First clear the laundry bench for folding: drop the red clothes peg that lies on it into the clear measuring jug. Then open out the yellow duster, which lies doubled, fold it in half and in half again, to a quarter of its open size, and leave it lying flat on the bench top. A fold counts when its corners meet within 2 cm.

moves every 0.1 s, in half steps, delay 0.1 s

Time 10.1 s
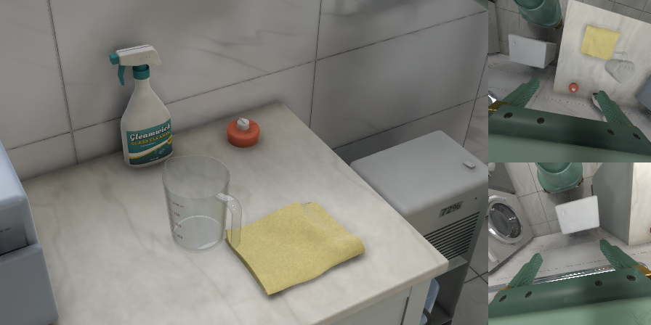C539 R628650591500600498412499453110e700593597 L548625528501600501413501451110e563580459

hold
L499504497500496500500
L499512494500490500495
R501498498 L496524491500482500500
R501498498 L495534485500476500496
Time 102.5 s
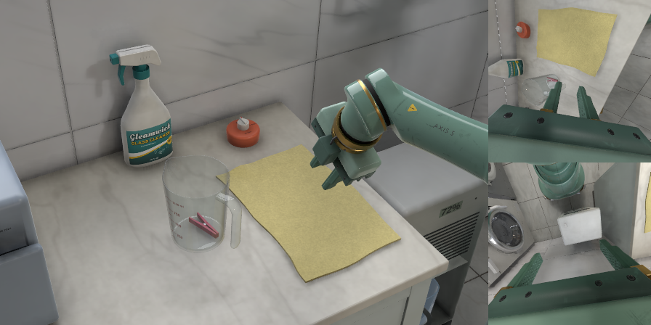C539 R638658573500600499412499453110e704597600 L532675470477589539544545422030e602622403

R502480501e501476494 L500480500e493418507
R501490503498500499500e501490498 L500490500e495438511
R499498502 L502496501499500502500e499468509
hold
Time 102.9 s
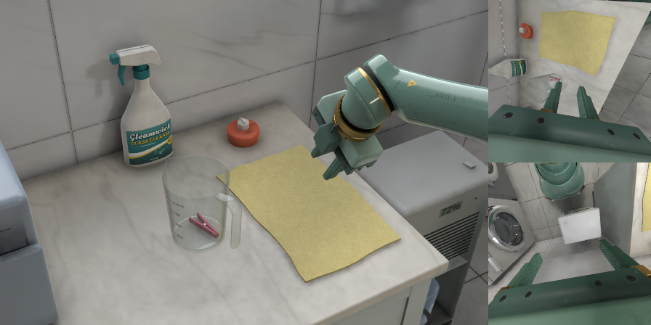C539 R638655573500600498412499453110e704594599 L532672470477590538544545422030e601609404

L501496498500500500500
hold
L500500500
L501506514498500499500
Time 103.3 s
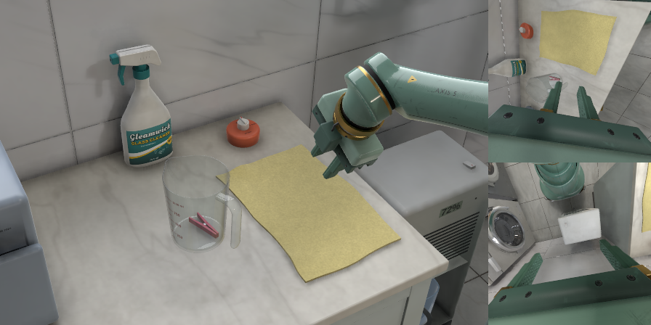C539 R638655573500600498412499453110e704594599 L532671470477590538544545422030e601609405

L500510531495500497503
L499518551493500496500
L498524569491498495503
L496530575490498494500e420494547
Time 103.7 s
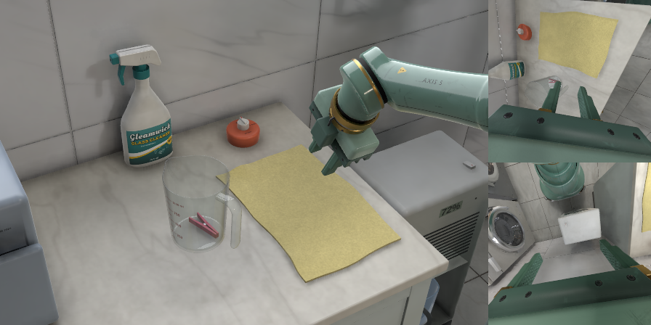C539 R638655573500600498412499453110e704594599 L532675478480592535545540420035e590605410

L493532576490498494500e417506550
L493534573490500494500e418518553
L491536572490500494504
L489536568490498494500
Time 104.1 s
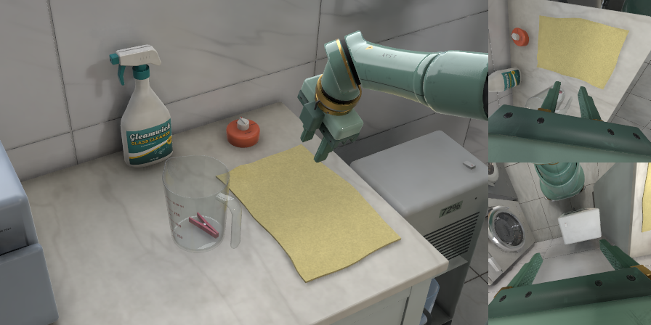C539 R638655573500600498412499453110e704594599 L530683495485595527548531418039e571609422

L488538565490498494500
L486538564490500494500
L483540565490500496500
L481540566490498496500
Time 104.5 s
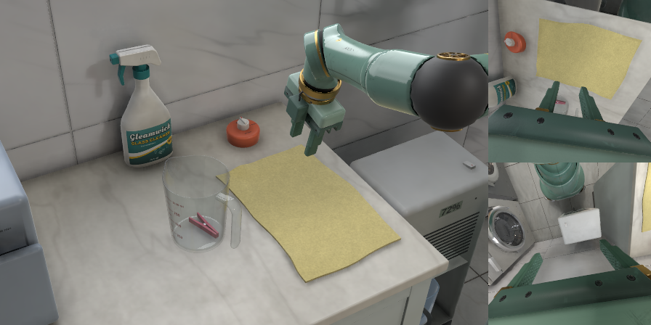C539 R638655573500600498412499453110e704594599 L527692510490598518550521416039e557620435

L478542566490498496504
L475542567491500495500
L475542564491500495497
L476544563490500496500
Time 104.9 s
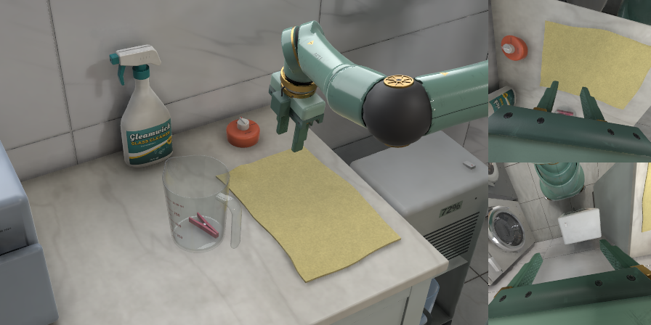C539 R638655573500600498412499453110e704594599 L522702525494599511551513415043e550639451

L475548560489500498500
L475550555492498498500
L477552552492498498500
L479558546492500498500
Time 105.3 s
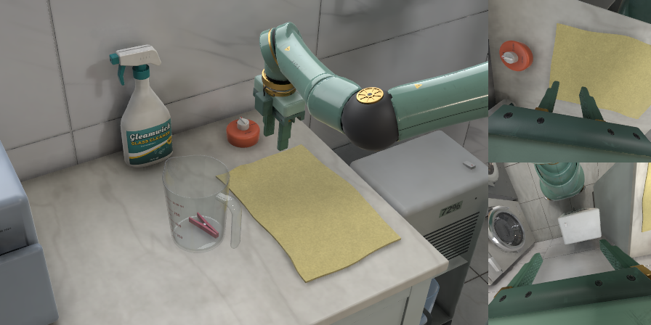C539 R638655573500600498412499453110e704594599 L516713537498600504553504415040e548653470

L482562541
L485556528499500502500
L490544517
L493536507
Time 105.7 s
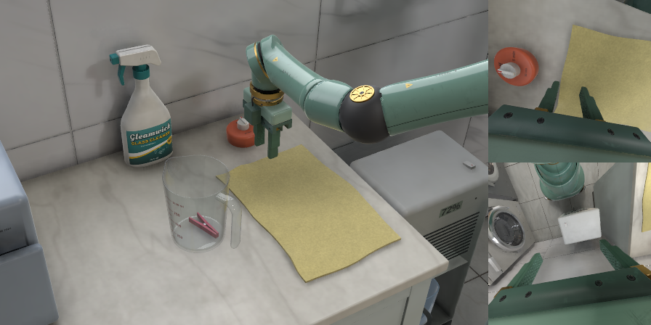C539 R638655573500600498412499453110e704594599 L513726545500600501553500415040e551660483

L496530502
L497524501
L498520499
L500514500
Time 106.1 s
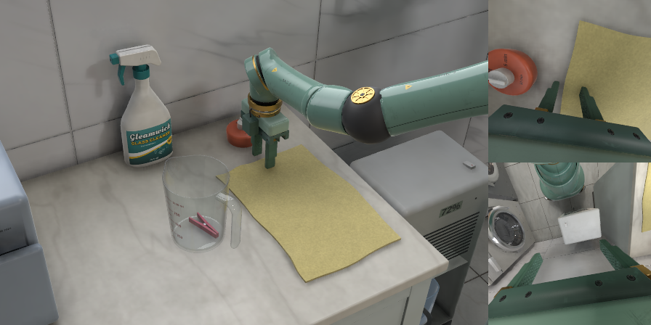C539 R638655573500600498412499453110e704594599 L512733546500600501553501415040e552663485

L500508500
L500510500
hold
hold
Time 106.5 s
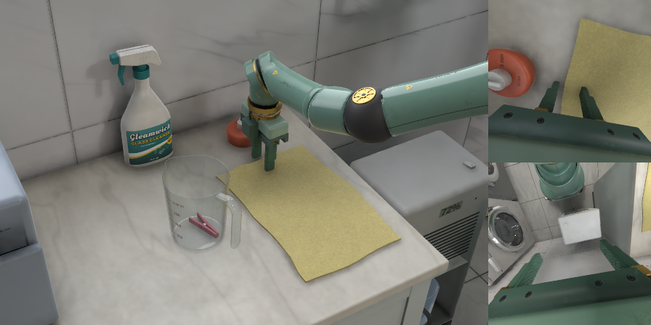C539 R638655573500600498412499453110e704594599 L512733546499600501553501415040e553663486

L500508500500502500494
hold
L500508500502500501500
hold
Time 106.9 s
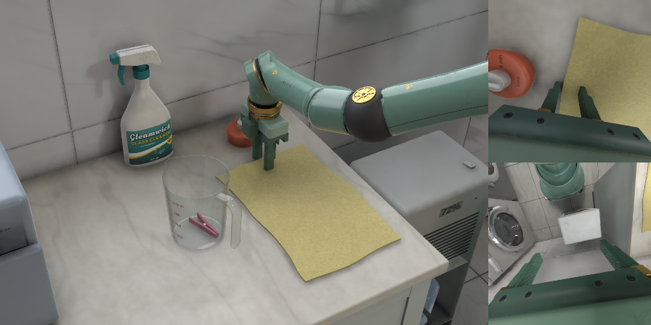C539 R638655573500600498412499453110e704594599 L512733546500600500552500415034e553663486

L500508500502500501494
hold
L499508502502500501493
hold
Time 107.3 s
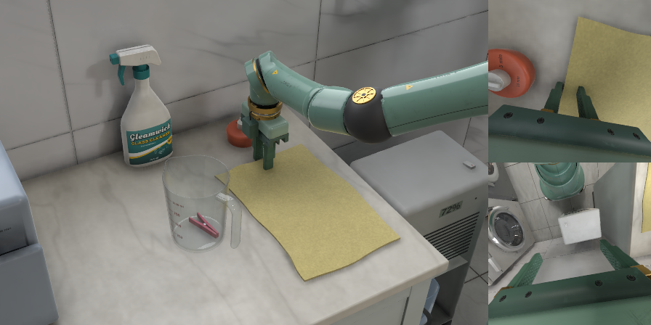C539 R638655573500600498412499453110e704594599 L512733546499600500553501415024e553663486

L500510500502500501490
L500510500500500500490
L501510498500500500493
hold
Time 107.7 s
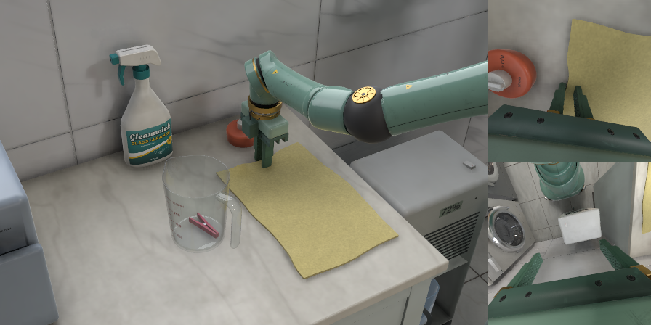C539 R638655573500600498412499453110e704594599 L512733547499600500553501415014e553663486

L499510497500500500493
hold
L500510496500500500494
L500510496500500500494
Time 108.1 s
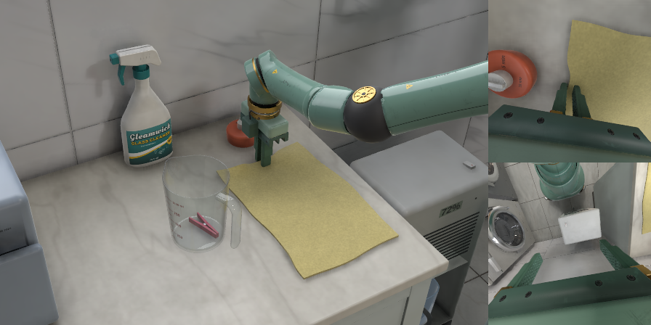C539 R638655573500600498412499453110e704594599 L512733547499600501553501415006e553663486

hold
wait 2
L500510496499502502490
hold
L500510496498500499500
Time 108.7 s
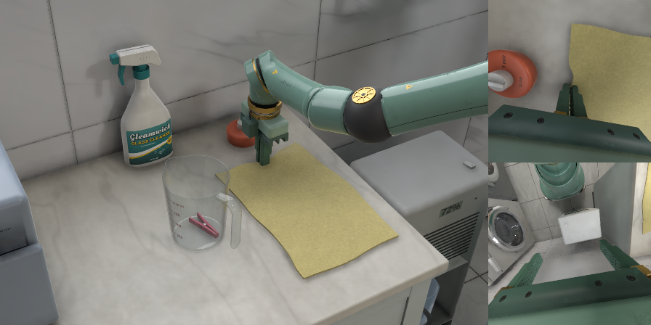C539 R638655573500600498412499453110e704594599 L512733547499600501553502415004e553663486

hold
hold
hold
hold
L501502494
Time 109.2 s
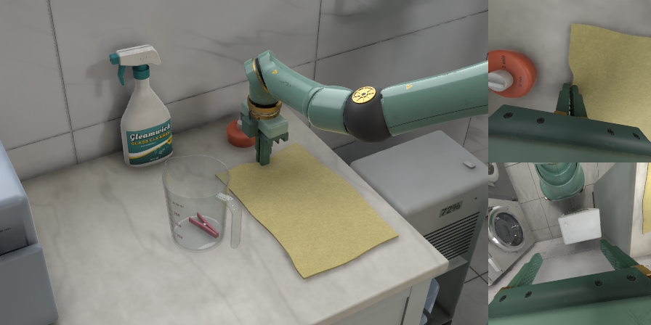C539 R638655573500600498412499453110e704594599 L512733547500600501553501415004e553663486

L502492492e492488486
L504480490
L506468490
L507464488
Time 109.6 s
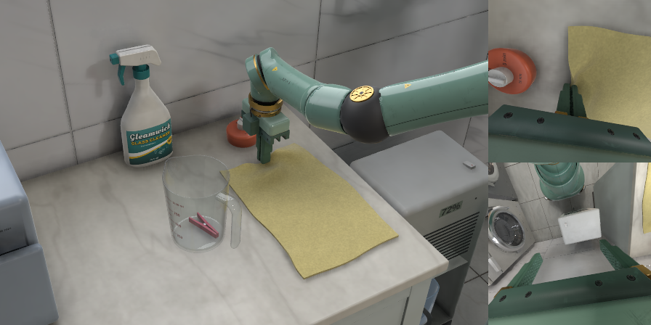C539 R638655573500600498412499453110e704594599 L513729545499600500553501415002e551660482

L508466486
L508472484502500501500
L509476482
L513478480502500501500
